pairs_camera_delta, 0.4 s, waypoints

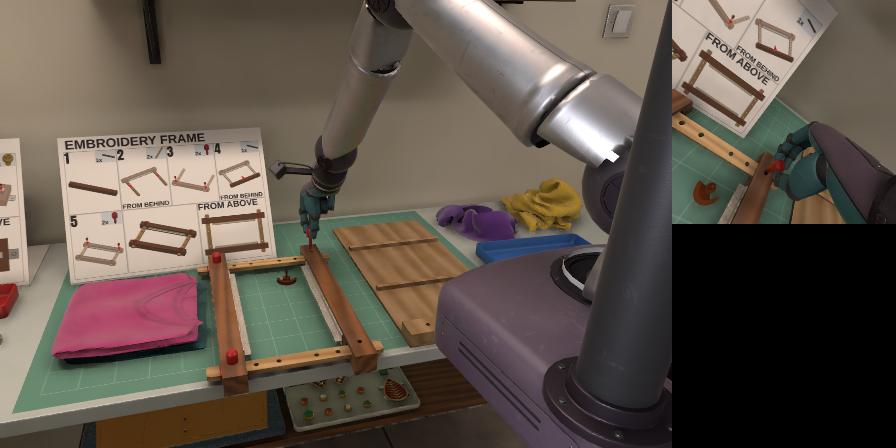R -52 12 1095, -3 91 42, -27 -41 87, 9, tips 15 32 124, 24 58 125, 6 54 125, -10 43 56, -22 42 51. Base. Camera 538, 2 -92 -40

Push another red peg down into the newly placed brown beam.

position x=+1 y=+3 z=+1 grip=-9 thumb thumb_x=+2 thumb_y=+10 thumb_z=-3 index index_x=-2 index_y=-8 index_z=-3 middle middle_x=+0 middle_y=-2 middle_z=-1 ring ring_x=+0 ring_y=+0 ring_z=+0 little little_x=+1 little_y=-1 little_z=+1 | base forward=+0 left=+0 turn_left=+0.0
